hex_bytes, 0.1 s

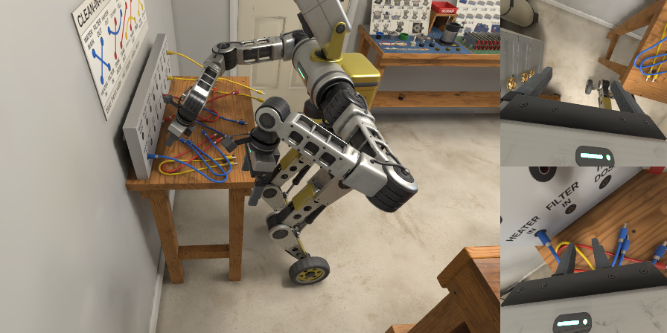R -248 721 886, -47 87 16, 33 1 94, 31. L 24 579 550, -19 98 -3, -15 0 99, 110. Base. Camera 1590, 3 69 73, 100 -4 0

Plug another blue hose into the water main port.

7D28E885675E7E9934B39800800800800800800000800800800
